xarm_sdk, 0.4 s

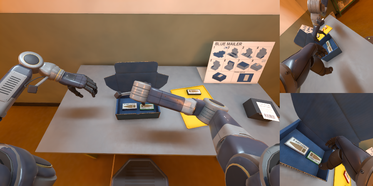R 477 -18 132, 3 -18 -98, 100 5 2, 74, tips 15 2 124, 21 91 126, 4 91 126, -13 92 122, -28 93 108. L 438 268 203, 0 -14 -99, -2 99 -14, 51, tips 15 -14 124, 21 -80 125, 4 -81 125, -12 -81 122, -28 -83 109. Base. Head 0 53. Camera 108 1 656, 60 0 -80, 0 -100 0
right.set_servo_cartesian([476.7, -18.1, 132.3, 178.7, 10.7, 92.6])
right.set_gripper_position(658)
right.move_thumb(15.2, 1.9, 124.3)
right.move_index(21.5, 91.2, 125.8)
right.move_middle(4.1, 91.2, 125.6)
right.move_ring(-12.8, 91.8, 121.9)
right.move_little(-27.8, 93.0, 107.8)
left.set_servo_cartesian([438.1, 268.3, 202.8, -171.7, 0.1, -178.9])
left.set_gripper_position(456)
left.move_thumb(15.4, -13.7, 124.2)
left.move_index(21.0, -79.8, 125.2)
left.move_middle(4.2, -80.6, 125.3)
left.move_ring(-12.5, -81.3, 121.5)
left.move_little(-27.5, -83.3, 109.5)
base.move(0.0, 0.0, 0.0)
head.move(0.1, 52.7)

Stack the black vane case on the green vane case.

right.set_servo_cartesian([477.5, -116.1, 133.2, 179.1, 9.7, 92.3])
right.set_gripper_position(660)
right.move_thumb(15.4, 1.8, 124.3)
right.move_middle(4.1, 91.4, 125.6)
right.move_ring(-12.7, 92.0, 121.9)
right.move_little(-28.6, 93.3, 108.1)
left.set_servo_cartesian([437.9, 269.1, 202.4, -171.8, 0.0, -178.8])
left.set_gripper_position(461)
left.move_thumb(15.4, -13.6, 124.2)
left.move_index(21.1, -79.8, 125.3)
left.move_ring(-12.5, -81.1, 121.5)
left.move_little(-27.6, -83.2, 109.5)
base.move(-0.1, 0.1, 0.0)
